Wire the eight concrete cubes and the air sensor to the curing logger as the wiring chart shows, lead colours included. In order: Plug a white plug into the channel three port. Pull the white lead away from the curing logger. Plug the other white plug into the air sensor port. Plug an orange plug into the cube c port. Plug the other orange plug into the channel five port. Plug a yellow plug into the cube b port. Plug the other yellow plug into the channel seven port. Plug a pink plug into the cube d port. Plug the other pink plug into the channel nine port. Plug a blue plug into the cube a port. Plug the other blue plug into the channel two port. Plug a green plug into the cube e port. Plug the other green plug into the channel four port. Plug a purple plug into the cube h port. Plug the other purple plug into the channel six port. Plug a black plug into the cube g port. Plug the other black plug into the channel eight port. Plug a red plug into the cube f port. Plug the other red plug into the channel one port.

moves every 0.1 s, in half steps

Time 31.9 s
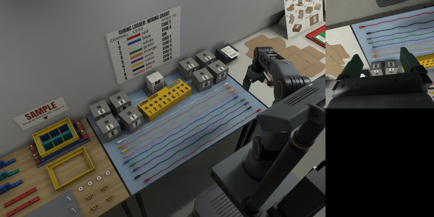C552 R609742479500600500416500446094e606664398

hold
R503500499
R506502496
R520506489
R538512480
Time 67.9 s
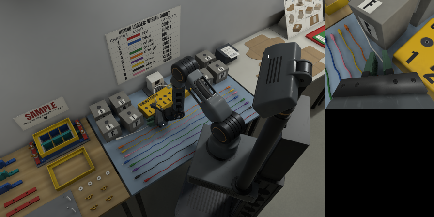C552 R469802465413550497496500600016e519692459

R497512505500510500500
R499514502500506500500
R499514502
R499512502
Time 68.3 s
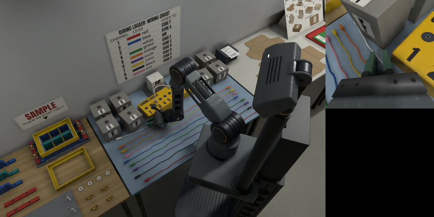C552 R469805466413550500500500600016e518695459

R500508500
hold
hold
R500500500500500500496
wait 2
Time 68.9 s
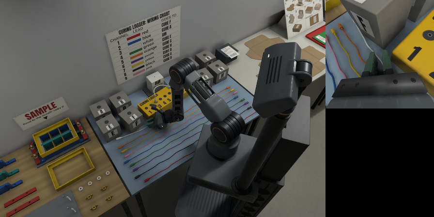C552 R469805466413550500501500600016e517696460

hold
R500500500500500500497
hold
R500500500500500500497
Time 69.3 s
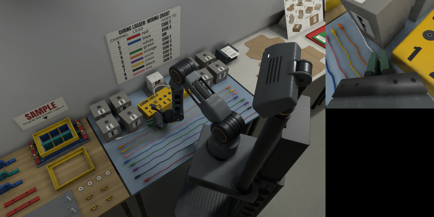C552 R469805466413550500501500600008e517696460

hold
hold
hold
R500500500500500500497
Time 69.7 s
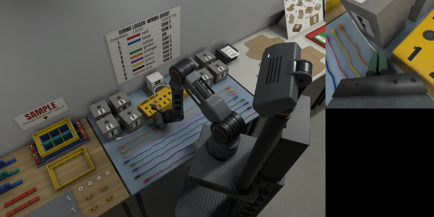C552 R469805466413550500501500600003e517696460

hold
hold
R502498501
R506496501
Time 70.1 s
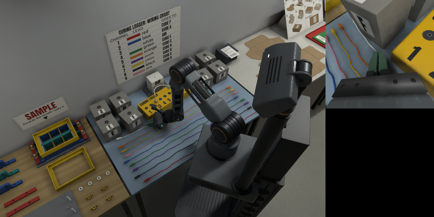C552 R469805466413550500500500600002e517696460

R514492502500496500505
R521488503500492500500
R531484503500490500500
R540482505500490500500
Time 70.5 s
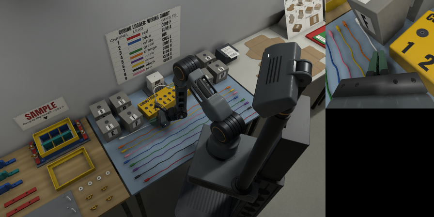C552 R474803466414550496495500600003e521694462

R543482511500490500505
R543486516500488500500
R543492517500488500500
R544494518500490500500
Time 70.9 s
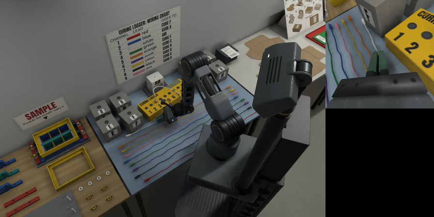C552 R483800469414550489487500599003e530691466

R545494521500490500500
R545494521500490500500
R545496521500490500500
R545496521500490500500
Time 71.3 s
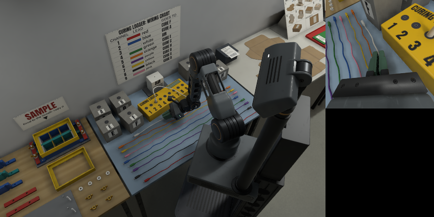C552 R493799474415550483480500598003e539690470

R545496521500490500500
R545496521500492500500
R545498521500494500500
R545500521500496500500
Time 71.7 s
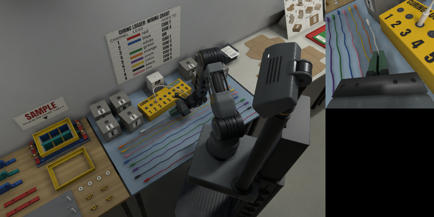C552 R503798478416550478475500597003e548690472

R546504519
R546504519500498500500
R546504519
R546504519499498497500
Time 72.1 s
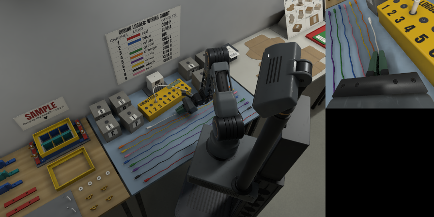C552 R513799482416550477474500596003e556691474

R546504519
R545504521500498500500
R545504521
R544502520500498500500
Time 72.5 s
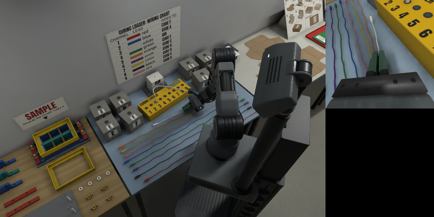C552 R523800486417550476472500596003e564693476

R535502514
R528502511
R516502508
R509500504
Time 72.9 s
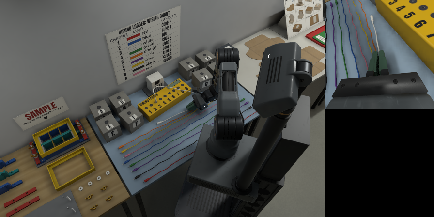C552 R528800488417550476472500596003e568694476

hold
hold
hold
hold
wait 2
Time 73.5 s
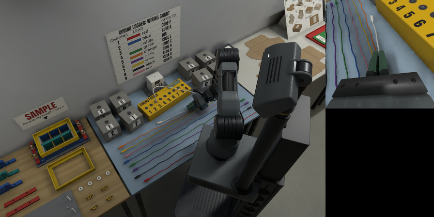C552 R528800488417550476472500596003e568694476

hold
R498504499
R498510499500498500519
R499512502
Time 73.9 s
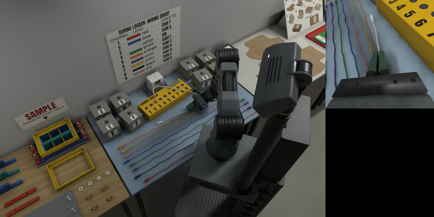C552 R528801488417550475471500596003e568695477

R499512502
hold
hold
hold
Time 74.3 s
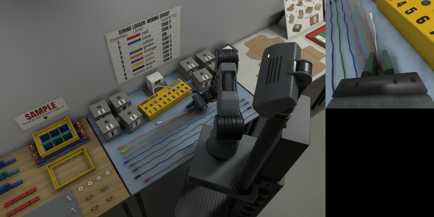C552 R528803488417550475471500596022e568696477

hold
hold
hold
hold
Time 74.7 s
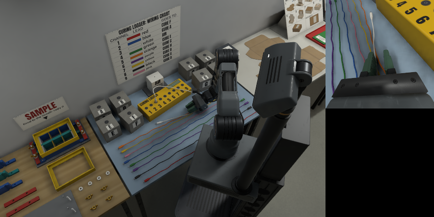C552 R528803488417550475471500596022e568696477

R496500498
R491500496
R476498489
R460498482500498500500
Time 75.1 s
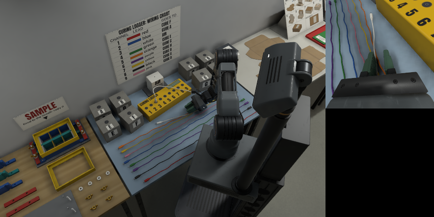C552 R526802487417550475471500596022e566696477

R444498474500496500500
R433498469500494500500
R427498467500494500500
R425496468500494500500
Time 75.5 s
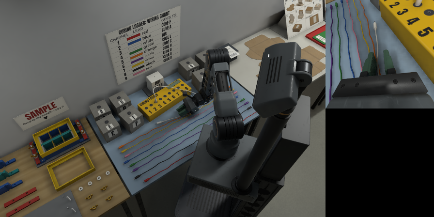C552 R512802481418550472468500595022e556695476

R423496467500496500500
R424496465500496500500
R425496466500494500500
R431496468
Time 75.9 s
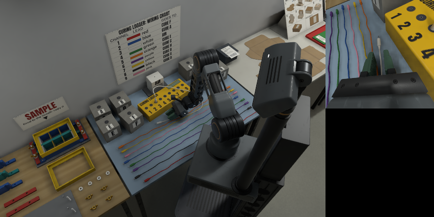C552 R496801474420551469464500593022e542693473

R439496474501496503500
R452498480
R468498488500498500500
R484500492
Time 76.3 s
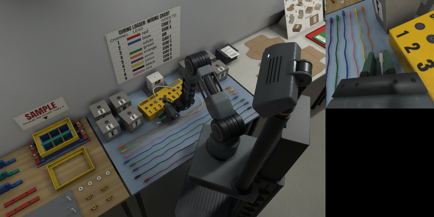C552 R486801470420550467462500592022e534693469

hold
hold
hold
R500500500
R498502499500502500500
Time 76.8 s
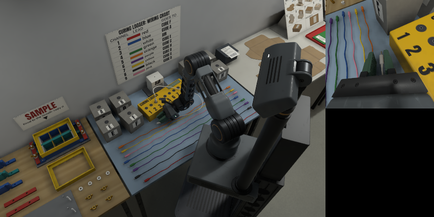C552 R485801470420550467462500592022e533693469

R496506500500504500500
R496508500500508500500
R496512500500508500500
R496514498500506500500
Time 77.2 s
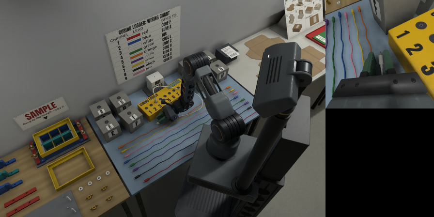C552 R484803470419550471466500594022e532695469

R498514499
R500512500
hold
R499504502
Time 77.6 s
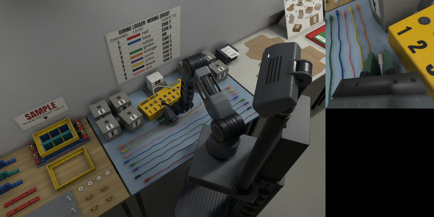C552 R484805470418550471467500594022e532697470

hold
R500500500500500500478
hold
hold
hold
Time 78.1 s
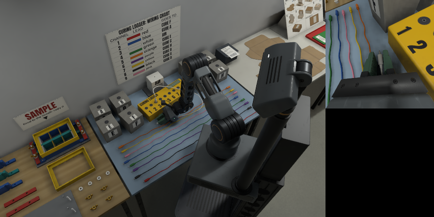C552 R484805470418550472467500594015e532697470

hold
hold
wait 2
R500498500
R501492498
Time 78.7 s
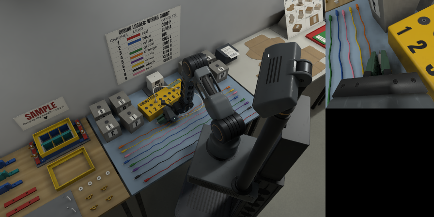C552 R484805470418550472467500594011e532697470

R502478496
R504464495
R504448495
R503434497499500502500
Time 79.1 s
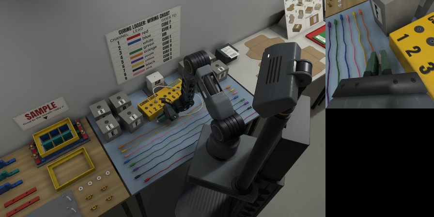C552 R484798469418550472467500594011e534690467

R499422506501498503500
R498416514502496505500
R497410521505494504500
R498406523505492503500
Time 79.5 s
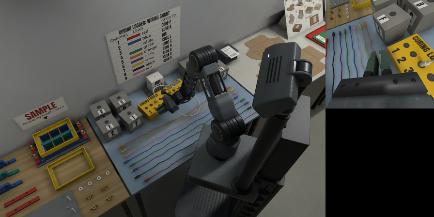C552 R484781471418549471465497594011e539677458

R501406527510488502500
R505408527513486501500
R510412527519484498500
R512418526522482495500
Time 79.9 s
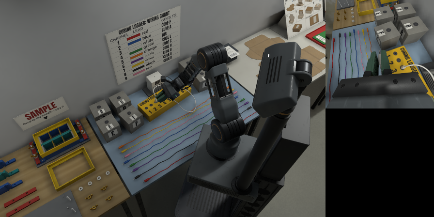C552 R485761477421552468456488589011e546666448

R514428526525480494500
R515438529526480492500
R516446527527480490500
R517452530529482489500
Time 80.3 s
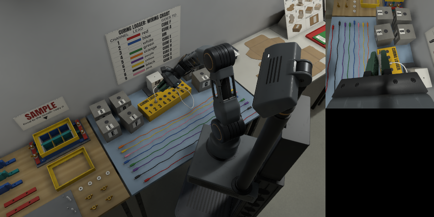C552 R489747483429563468443476578011e550661439

R519458531529484489500
R521462532527484488500
R520464533528484487500
R520466533528484487500
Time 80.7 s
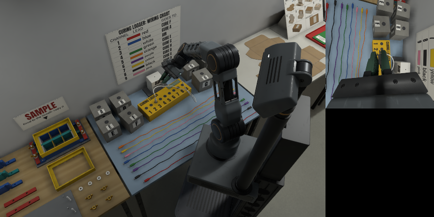C552 R493739489439575474432466565011e552659435

R519466535530484487500
R521466536528484487500
R522466539528484487500
R522466539528486487500
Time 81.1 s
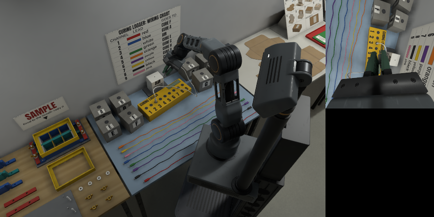C552 R498732497449584484421462548011e553658432

R522466539528486487500
R521466540529486485500
R522464543529486485500
R522462543529486485500
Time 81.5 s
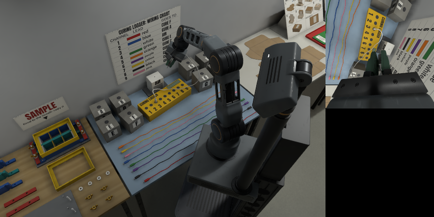C552 R503724506459591498413462532011e554657431

R521460540529486485500
R520460542529488485500
R520460542528488482500
R522460543528486482500
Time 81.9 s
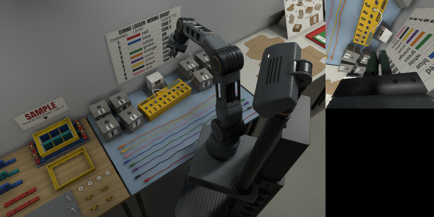C552 R507716514470594514407468516011e554657430

R522458543528486482500
R522454543528488482500
R522450543526488481500
R522450543526488481500
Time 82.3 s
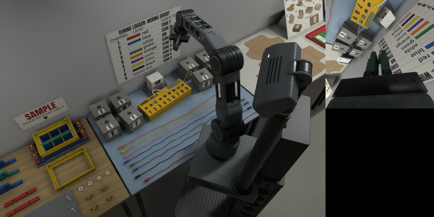C552 R512706524480593530402479501011e554657430

R523452541527490479500
R522452539526490481500
R515458533523490484500
R513466528517492486500
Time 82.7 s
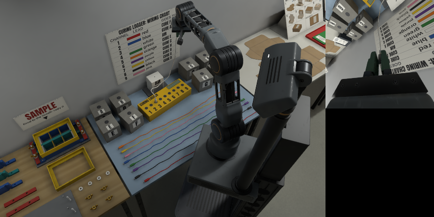C552 R517696532490589545401493491011e554657431

R510480518510496492500
R505490509506498496500
hold
R500498500
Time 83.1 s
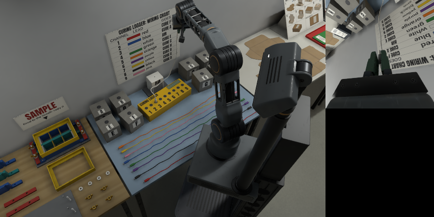C552 R518693534492587550401498488011e554657431

hold
hold
hold
hold
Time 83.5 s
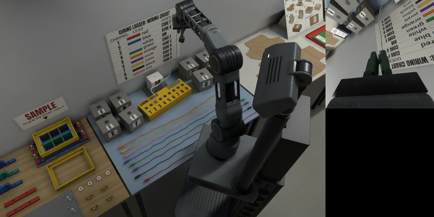C552 R518693534492587549401498488011e554657431

hold
hold
hold
hold
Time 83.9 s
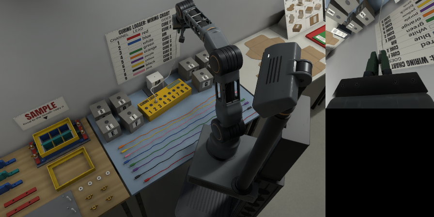C552 R518693534492587549401498488011e554657431

hold
hold
R499502502
R498506504
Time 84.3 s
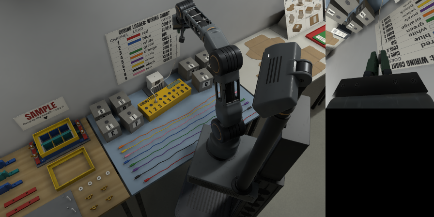C552 R518693534492587549401498488011e554657431

R498518508
R496530514500498500500
R494546523500496500500
R493560530500496500500
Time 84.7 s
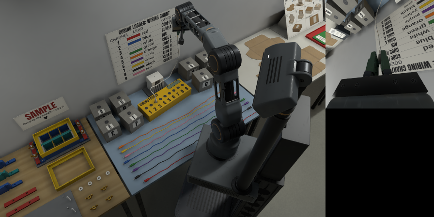C552 R517699537492587549401498487011e553658434

R490572535500496500500
R488578536500496500500
R485582533500494500500
R483586527502494501500
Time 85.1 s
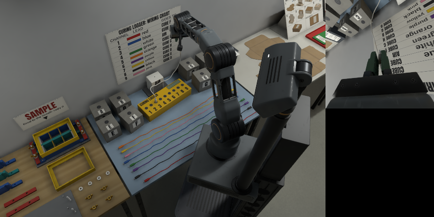C552 R515716545490587549401498483011e550662442

R483588518502494501500
R479588512500492500500
R476588504500490500500
R471586500500490500500
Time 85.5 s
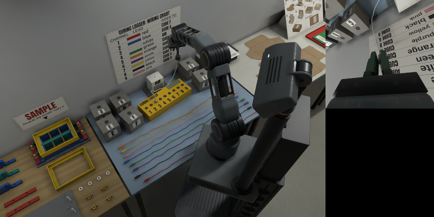C552 R510734548487587548403498478011e547667448

R467582496500488500500
R460576491500486500500
R450568484500482500500
R440562477502480501500
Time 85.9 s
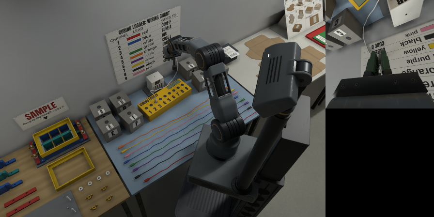C552 R502751546483587547405498468011e543671453

R435556474502478501500
R437552475500478500500
R442546478500482500500
R449542481499484502500
